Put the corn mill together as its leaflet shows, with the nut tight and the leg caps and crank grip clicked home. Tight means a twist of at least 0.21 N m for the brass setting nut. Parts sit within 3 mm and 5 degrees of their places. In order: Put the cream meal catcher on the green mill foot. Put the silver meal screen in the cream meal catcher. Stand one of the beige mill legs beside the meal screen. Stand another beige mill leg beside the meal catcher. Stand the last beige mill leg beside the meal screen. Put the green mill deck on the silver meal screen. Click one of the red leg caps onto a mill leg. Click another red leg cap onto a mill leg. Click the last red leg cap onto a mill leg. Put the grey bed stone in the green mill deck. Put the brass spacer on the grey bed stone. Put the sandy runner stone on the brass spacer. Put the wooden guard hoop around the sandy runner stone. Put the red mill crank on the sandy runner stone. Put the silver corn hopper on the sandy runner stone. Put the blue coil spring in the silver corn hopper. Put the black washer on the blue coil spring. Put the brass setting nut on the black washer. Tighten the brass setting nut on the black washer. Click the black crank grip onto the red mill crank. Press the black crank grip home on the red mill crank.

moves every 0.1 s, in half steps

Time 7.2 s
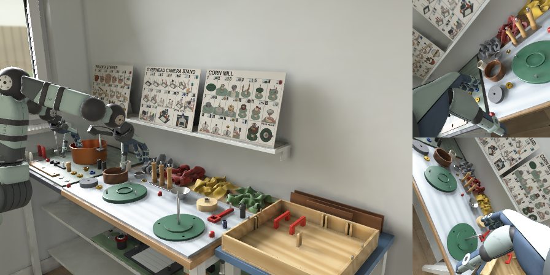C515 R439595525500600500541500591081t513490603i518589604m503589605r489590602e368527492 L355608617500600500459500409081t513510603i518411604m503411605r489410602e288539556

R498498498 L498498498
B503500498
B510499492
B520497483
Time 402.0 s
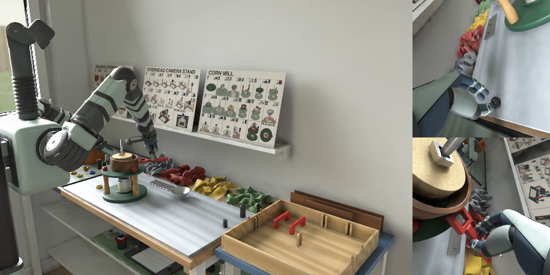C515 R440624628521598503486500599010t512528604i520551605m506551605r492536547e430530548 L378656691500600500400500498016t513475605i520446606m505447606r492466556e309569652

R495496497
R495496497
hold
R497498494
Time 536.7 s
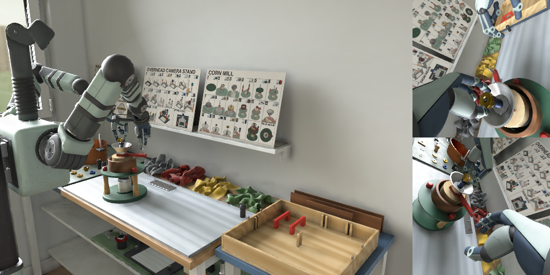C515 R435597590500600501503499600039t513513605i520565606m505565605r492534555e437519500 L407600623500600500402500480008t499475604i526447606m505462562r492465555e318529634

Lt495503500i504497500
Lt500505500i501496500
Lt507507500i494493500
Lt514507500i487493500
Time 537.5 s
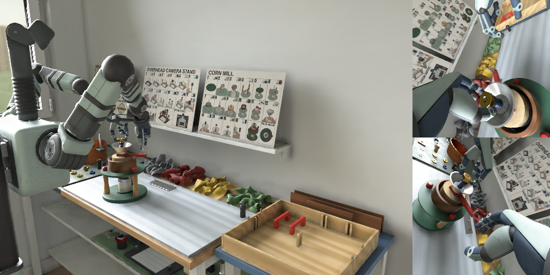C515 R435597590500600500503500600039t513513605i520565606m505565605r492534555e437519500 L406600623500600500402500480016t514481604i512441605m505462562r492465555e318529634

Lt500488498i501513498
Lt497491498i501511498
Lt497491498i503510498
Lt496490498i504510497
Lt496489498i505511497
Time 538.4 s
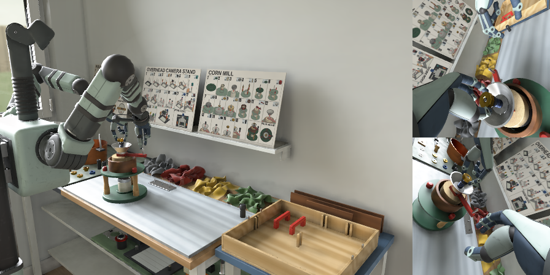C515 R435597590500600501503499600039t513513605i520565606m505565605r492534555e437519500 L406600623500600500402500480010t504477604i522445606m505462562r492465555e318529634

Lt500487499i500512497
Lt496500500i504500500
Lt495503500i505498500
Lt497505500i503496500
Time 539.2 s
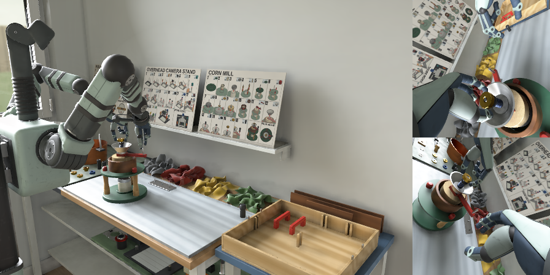C515 R435597590500600500503500600039t513513605i520565606m505565605r492534555e437519500 L406600623500600500402500480020t507483605i519439606m505462562r492465555e318529634

Lt508497499i494504499
Lt503490499i499510499
Lt501487498i501513498
Lt498490498
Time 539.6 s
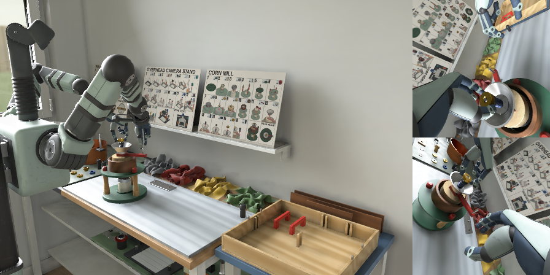C515 R435597590500600500503500600039t513513605i520565606m505565605r492534555e437519500 L407600623500600500402500480014t514479604i513443606m505462562r492465555e318529634

Lt497491498i502510498
Lt496491498i503510498
Lt496490498i504511497
Lt495489498i504511497
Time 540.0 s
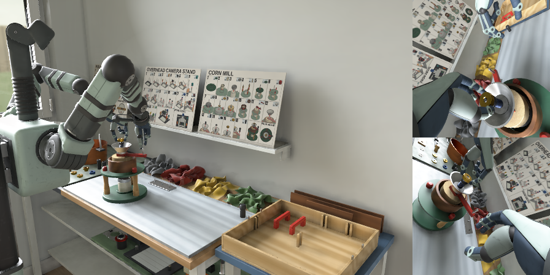C515 R435597590500600501503499600039t513513605i520565606m505565605r492534555e437519500 L407600623500600500402500480013t510479604i516443606m505462562r492465555e318529634

Lt495488498i504512497
Lt496487498i504512497
Lt497486498i503513497
Lt499487499
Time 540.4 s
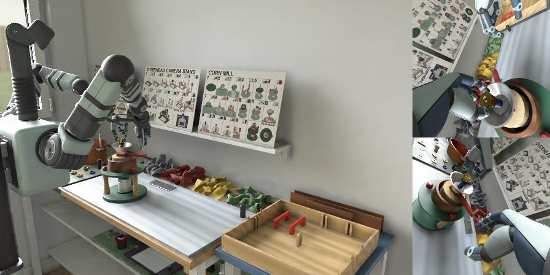C515 R435597590500600501503499600039t513513605i520565606m505565605r492534555e437519500 L406600623500600500402500480009t502476604i524446606m505462562r492465555e318529634

Lt496499500i504502500
Lt495502500i504499500
L498500498t496503500i504497500
Lt500505500i499495500
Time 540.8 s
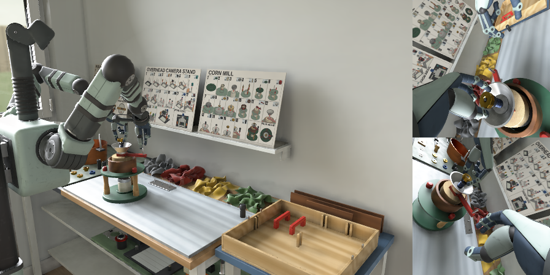C515 R435597590500600500503500600039t513513605i520565606m505565605r492534555e437519500 L406600623500600500402500480011t497477604i528445606m505462562r492465555e318529634

Lt508507500i492493500
Lt515507500i486493500
Lt515506500i486495500
Lt510500500i491501500
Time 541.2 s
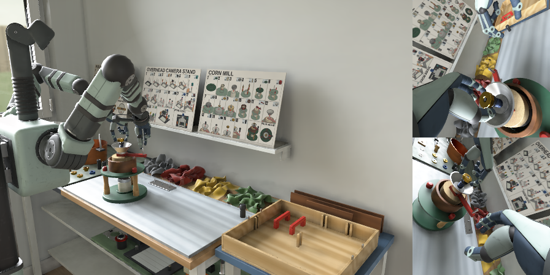C515 R435597590500600500503500600039t513513605i520565606m505565605r492534555e437519500 L406600623500600500402500480021t512484605i514438606m505462562r492465555e318529634

Lt505493499i497508499
Lt501487498i500513498
Lt498488498i502512498
Li502511498
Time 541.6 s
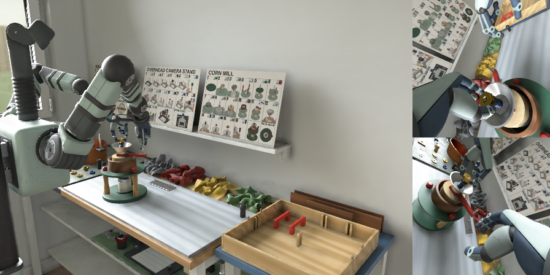C515 R435597590500600500503500600039t513513605i520565606m505565605r492534555e437519500 L407600623500600500402500480014t513479604i513443606m505462562r492465555e318529634

Lt497491498
Lt496490498i503511497
Lt495489498i504511497
Lt495488498i506512497
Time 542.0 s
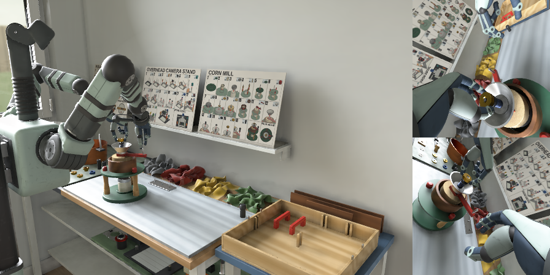C515 R435597590500600501503499600039t513513605i520565606m505565605r492534555e437519500 L407600623500600500402500480013t509479605i516443606m505462562r492465555e318529634

Lt495487498i505512497
Li503513497
Lt499487498i501513497
Lt495498500i503503500
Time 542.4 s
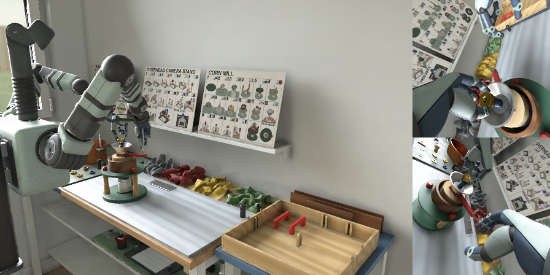C515 R435597590500600501503499600039t513513605i520565606m505565605r492534555e437519500 L406600623500600500402500480008t502475604i525447606m505462562r492465555e318529634

Lt495501500i504500500
Lt495503500i504497500
Lt498504500i501496500
Lt505507500i495494500
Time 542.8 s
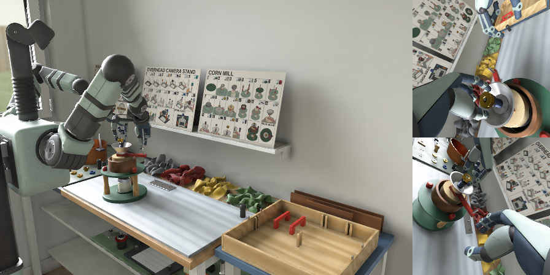C515 R435597590500600500503500600039t513513605i520565606m505565605r492534555e437519500 L406600623500600500402500480012t497478604i528444606m505462562r492465555e318529634

Lt513507500i488493500
Lt516506500i485495500
Lt513502500i489499500
Lt507496499i495505499
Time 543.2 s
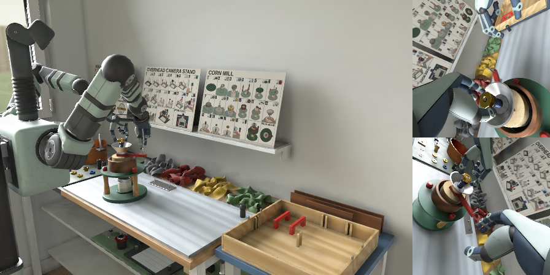C515 R435597590500600500503500600039t513513605i520565606m505565605r492534555e437519500 L406600623500600500402500480021t513484605i513439606m505462562r492465555e318529634

Lt502489498i499511498
Lt500487498i501513498
Lt497490498
Li502510498
Lt496491498i503511497
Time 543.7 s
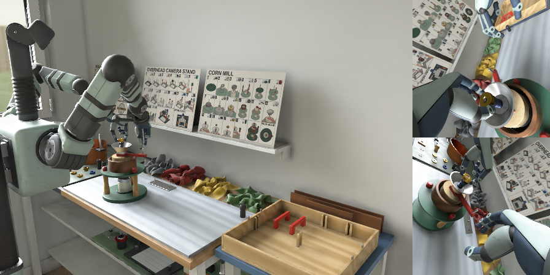C515 R435597590500600501503499600039t513513605i520565606m505565605r492534555e437519500 L407600623500600500402500480014t513479604i513443606m505462562r492465555e318529634

Lt496490498i505511497
Lt495489498i505511497
Lt495488498i505512497
Lt496487499i504512497
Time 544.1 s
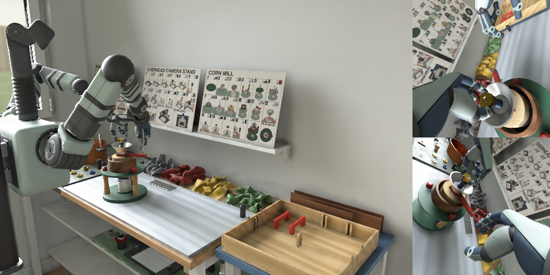C515 R435597590500600501503499600039t513513605i520565606m505565605r492534555e437519500 L407600623500600500402500480012t507478604i519444606m505462562r492465555e318529634

Lt497487499i502513497
Lt500487499
Lt496499500i503501500
Lt495503500i504498500
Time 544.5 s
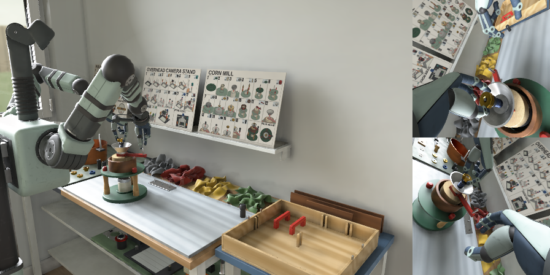C515 R435597590500600501503499600039t513513605i520565606m505565605r492534555e437519500 L406600623500600500402500480007t500474605i526447606m505462562r492465555e318529634

Lt496504500i503497500
Lt502506500i498494500
Lt510507500i491493500
Lt515507500i485493500
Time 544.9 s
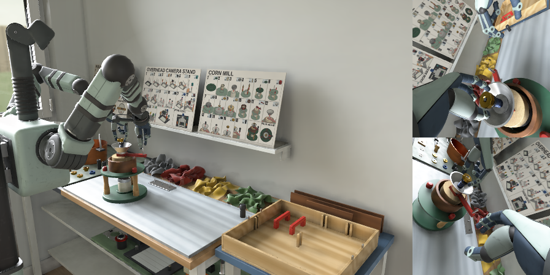C515 R435597590500600500503500600039t513513605i520565606m505565605r492534555e437519500 L406600623500600500402500480015t501480605i525442606m505462562r492465555e318529634

Lt514504500i487497500
Lt509499499i492503499
Lt504492499i498509499
Lt501487498i501513498
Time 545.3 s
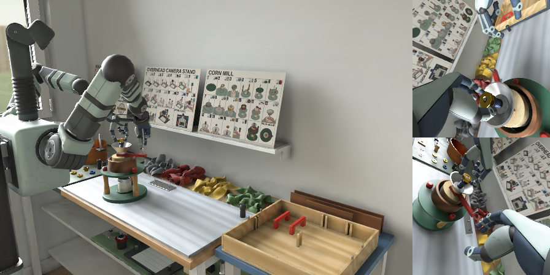C515 R435597590500600500503500600039t513513605i520565606m505565605r492534555e437519500 L406600623500600500402500480017t514481604i512441605m505462562r492465555e318529634

Lt498489498i502512498
hold
Lt497491498i502510498
Lt497491498i503510498
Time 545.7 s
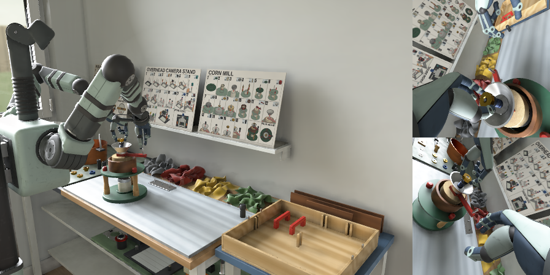C515 R435597590500600500503500600039t513513605i520565606m505565605r492534555e437519500 L407600623500600500402500480014t513479604i513443606m505462562r492465555e318529634

Lt496490498i504511497
Lt495489498i504511497
Li504512497
Lt497488498
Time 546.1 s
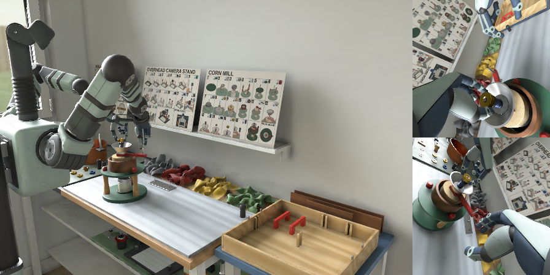C515 R435597590500600501503499600039t513513605i520565606m505565605r492534555e437519500 L407600623500600500402500480012t506478604i520444606m505462562r492465555e318529634

Li501512497
Lt497500500i503501500
Lt496503500i503498500
Lt496504500i503496500
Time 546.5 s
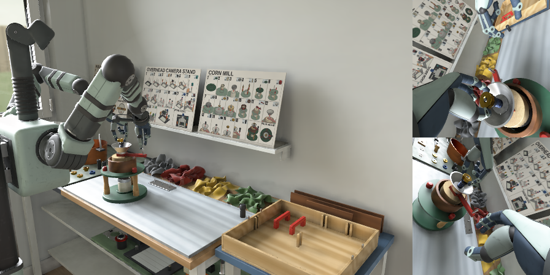C515 R435597590500600501503499600039t513513605i520565606m505565605r492534555e437519500 L406600623500600500402500480013t502478604i524444606m505462562r492465555e318529634

Lt500505500i500496500
Lt505505500i494495500
Lt511504500i490496500
Lt512503500i489497500
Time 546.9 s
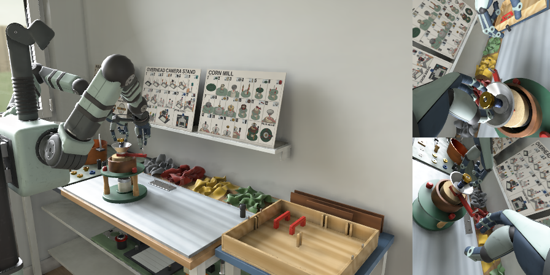C515 R435597590500600500503500600039t513513605i520565606m505565605r492534555e437519500 L406600623500600500402500480021t508484604i517438606m505462562r492465555e318529634

Lt509499500i493501500
Lt504494499i497507499
Lt501488498i500513498
Lt500487498i501513498
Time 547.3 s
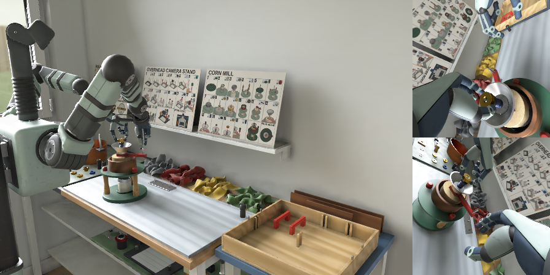C515 R435597590500600500503500600039t513513605i520565606m505565605r492534555e437519500 L407600623500600500402500480014t514479604i512443605m505462562r492465555e318529634

Lt498491499
hold
Lt497491498
Li503510497
hold
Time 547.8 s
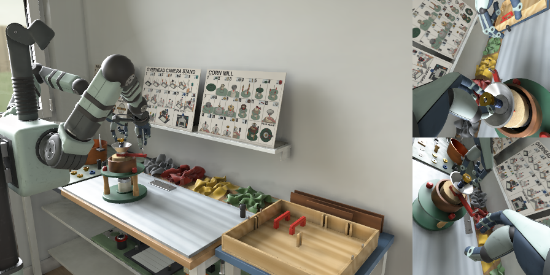C515 R435597590500600501503499600039t513513605i520565606m505565605r492534555e437519500 L407600623500600500402500480013t512479604i513443606m505462562r492465555e318529634

Lt498491498
Lt498491498
Li502510498
hold
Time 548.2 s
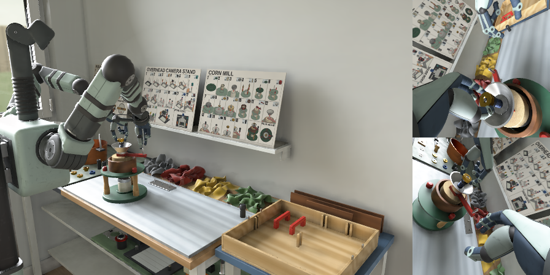C515 R435597590500600501503499600039t513513605i520565606m505565605r492534555e437519500 L407600623500600500402500480013t510478604i515443606m505462562r492465555e318529634

Lt499503500i501498500
Lt499506500i500495500
Lt500506500
Lt502504500i499497500
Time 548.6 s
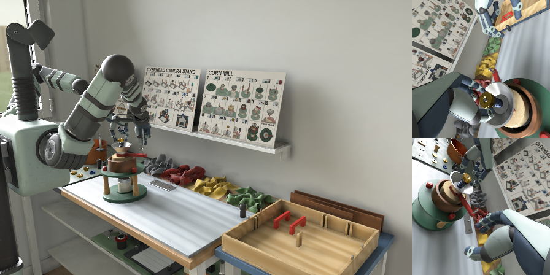C515 R435597590500600500503500600039t513513605i520565606m505565605r492534555e437519500 L406600623500600500402500480020t510483604i516439606m505462562r492465555e318529634

Lt504502500i497499500
Lt504501500i496499500
Lt503499500i497501500
Lt502495500i499505500
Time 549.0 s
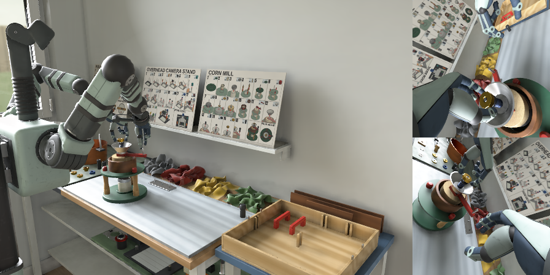C515 R435597590500600500503500600039t513513605i520565606m505565605r492534555e437519500 L406600623500600500402500480021t514484604i512438606m505462562r492465555e318529634

Lt501490499i501511499
Lt501487498i502513498
Lt498490498i502511497
hold
Li501510498
Lt498491498
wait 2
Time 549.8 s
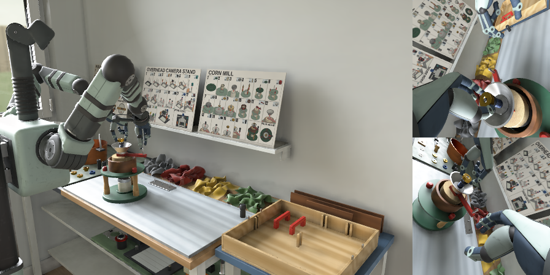C515 R435597590500600501503499600039t513513605i520565606m505565605r492534555e437519500 L407600623500600500402500480014t513479604i512443606m505462562r492465555e318529634

Li502510497
hold
Lt498491498
Lt501492499i501508498
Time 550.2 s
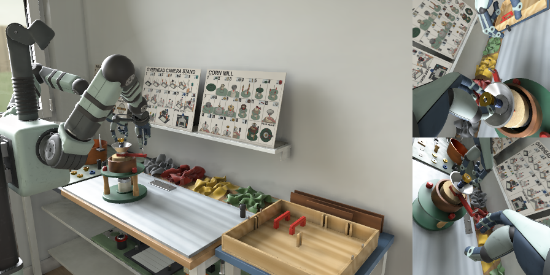C515 R435597590500600501503499600039t513513605i520565606m505565605r492534555e437519500 L407600623500600500402500480014t513479604i513443606m505462562r492465555e318529634

Lt500499500i500502500
Lt500505500i500496500
Lt500506500i500495500
hold
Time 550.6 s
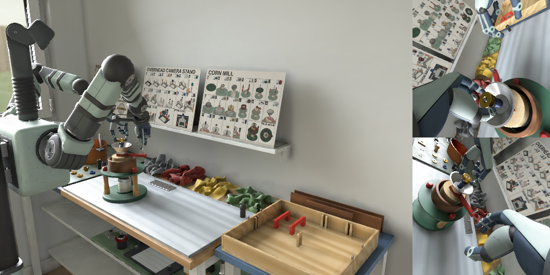C515 R435597590500600500503500600039t513513605i520565606m505565605r492534555e437519500 L406600623500600500402500480020t513483604i513439606m505462562r492465555e318529634

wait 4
Lt500499500m500501500r500501501
hold
Lt500497500i500503500
Lt500495500i500506500
Li499506500
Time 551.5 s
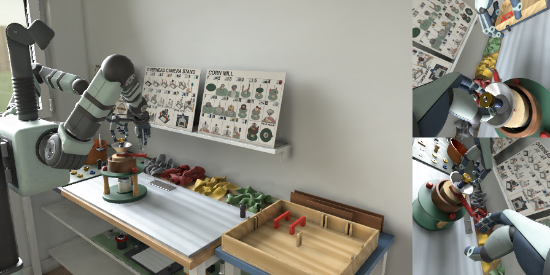C515 R435597590500600500503500600039t513513605i520565606m505565605r492534555e437519500 L406600623500600500402500480017t513481604i513441606m505463562r492466556e318529634

Lt500496500i500507499
Lt500496500i500502499
Lt500498500i501505499
Lt500494499i501509498m500500498r500500498
Lt500492498i501511498m500500497
Lr500500497
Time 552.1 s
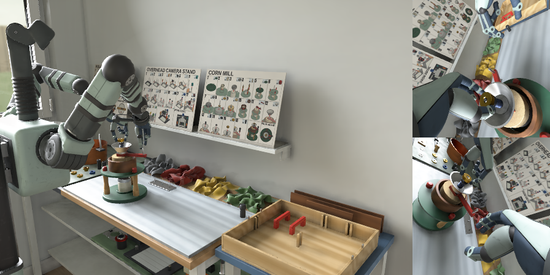C515 R435597590500600500503500600039t513513605i520565606m505565605r492534555e437519500 L407600623500600500402500480014t513479604i513443606m506463560r492466554e318529634

Lt501492498m500500497
Lr500500498
Lm500500497r500500498
Lr500500498
hold
Lm500500498r500500498
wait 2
Lm500500498r500499498
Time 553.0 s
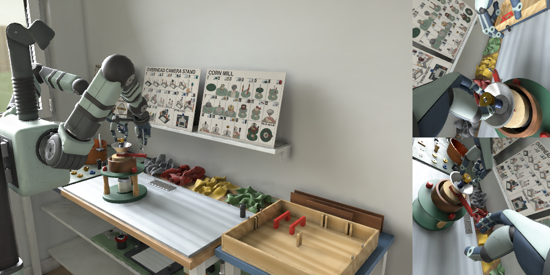C515 R435597590500600501503499600039t513513605i520565606m505565605r492534555e437519500 L407600623500600500402500480014t513479604i513443606m506463554r492466548e318529634

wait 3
Lm500499499r500499499
hold
hold
Li501508498m500500501r500500501
Lt500502500i500498500m500501502r500501502
Lt500505500i500495500m500501503
Lr500501502
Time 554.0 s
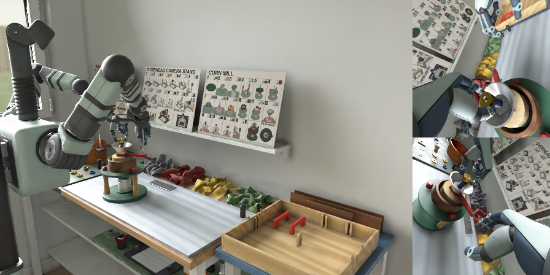C515 R435597590500600501503499600039t513513605i520565606m505565605r492534555e437519500 L406600623500600500402500480018t513482604i513440606m506463555r492465549e318529634

Lt501503500i499498500m500500502r500500502
Lt502501500i499499500r500500502
Lm500500502
Lt501497500i500503500
Lt500492499i501508499r500500501
Lt500487498i502513498
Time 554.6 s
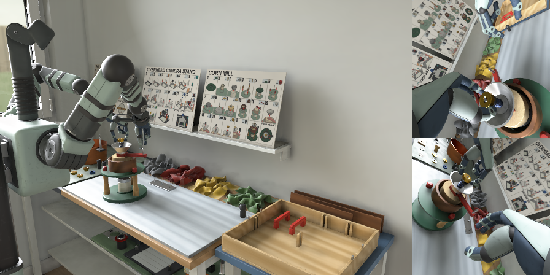C515 R435597590500600500503500600039t513513605i520565606m505565605r492534555e437519500 L406600623500600500402500480017t514481604i512441606m506463557r492465551e318529634

Lt498488498i502513498m500500501
Lt498490498
Lt497490498i503511497
Lt496489498i504512497r500500501
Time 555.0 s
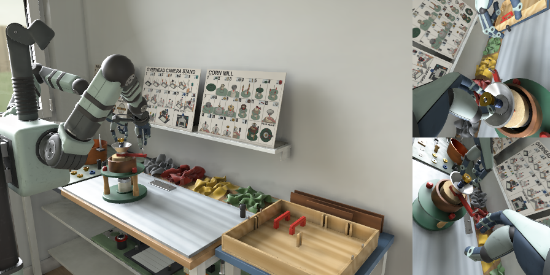C515 R435597590500600500503500600039t513513605i520565606m505565605r492534555e437519500 L407600623500600500402500480013t512479604i514443606m506463558r492465552e318529634

Lt495488498i505512497
L498500498t495487498i505512497
Lt496486498i504513497
Lt497486498i502514497
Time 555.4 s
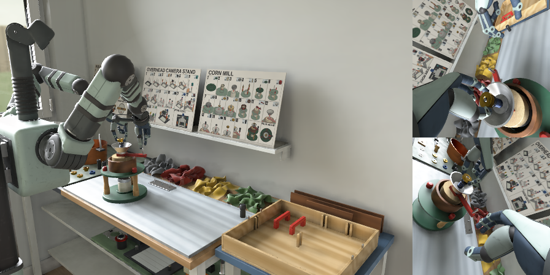C515 R435597590500600501503499600039t513513605i520565606m505565605r492534555e437519500 L406600623500600500402500480010t504476604i522445606m506463558r492465552e318529634

Lt499486498i500514497
Lt496497500i503504500
Lt496500500i504501500
Lt495502500i503498500
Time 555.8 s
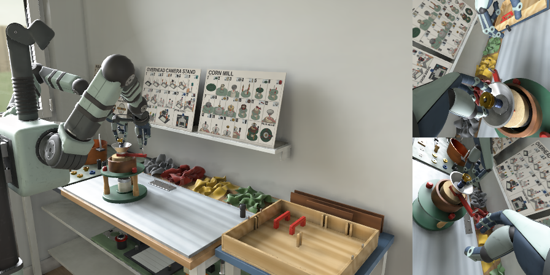C515 R435597590500600500503500600039t513513605i520565606m505565605r492534555e437519500 L407600623500600500402500480006t498475604i528448606m506463558r492465552e318529634

Lt498503500i501496500
Lt505507500i495493500
Lt513508500i488492500
Lt517507500i484494500
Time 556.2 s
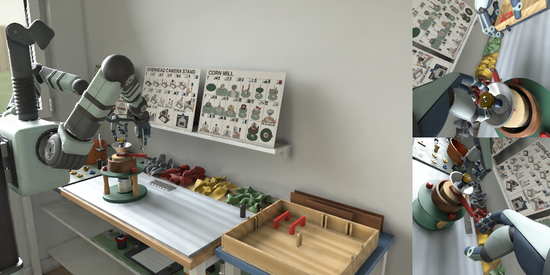C515 R435597590500600500503500600039t513513605i520565606m505565605r492534555e437519500 L406600623500600500402500480017t504481605i521440606m506463558r492465552e318529634

Lt513502499i488499499
Lt507496499i495505499
Lt502489498i500511498
Lt501487498i502513498
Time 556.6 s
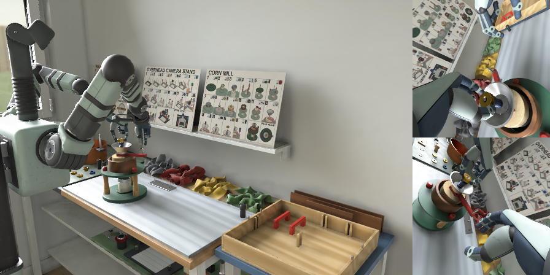C515 R435597590500600500503500600039t513513605i520565606m505565605r492534555e437519500 L407600623500600500402500480014t514479604i513442606m506463558r492465552e318529634

Lt498490498
Lt497490498
Lt496490498i503511497
Lt496489498i505512497
Lt495488498i505512497
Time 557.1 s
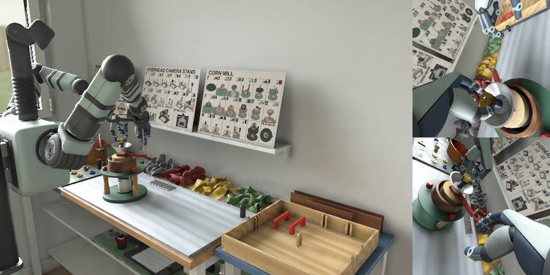C515 R435597590500600501503499600039t513513605i520565606m505565605r492534555e437519500 L407600623500600500402500480013t510479604i515443606m506463558r492465552e318529634

Lt496486498i505513497
Lt497486498i503514497
Lt498486499
Lt500486499i499513497
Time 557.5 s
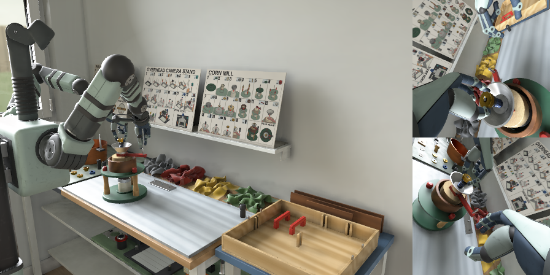C515 R435597590500600501503499600039t513513605i520565606m505565605r492534555e437519500 L406600623500600500402500480008t502475604i524447606m506463558r492465552e318529634

Lt496498500i503502500
Lt495501500i505499500
Lt496503500i503498500
Lt502506500i498495500
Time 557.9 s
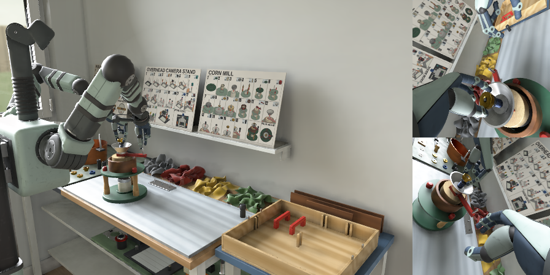C515 R435597590500600500503500600039t513513605i520565606m505565605r492534555e437519500 L406600623500600500402500480008t496475605i529447606m506463558r492465552e318529634

Lt510508500i490492500
Lt516508500i485492500
Lt515504499i486496499
Lt509499499i492502499
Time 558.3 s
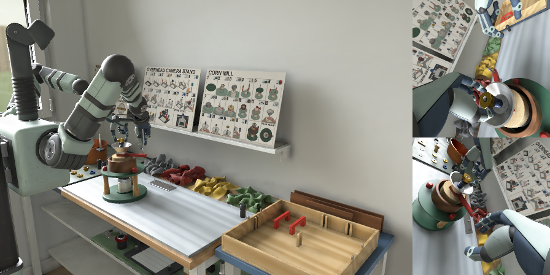C515 R435597590500600500503500600039t513513605i520565606m505565605r492534555e437519500 L406600623500600500402500480019t510483605i515439606m506463558r492465552e318529634

Lt504492499i498509499
Lt501488498i501513498
Lt498489498i501512498
Li502511498
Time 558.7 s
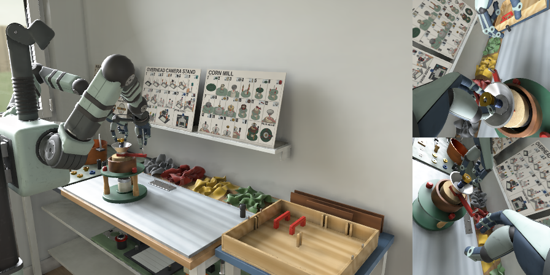C515 R435597590500600500503499600039t513513605i520565606m505565605r492534555e437519500 L407600623500600500402500480014t513479604i512443606m506463558r492465552e318529634

Lt497490498i503511498
Lt496489498i504512497
Lt495488498i505512497
Lt495487498i505513497
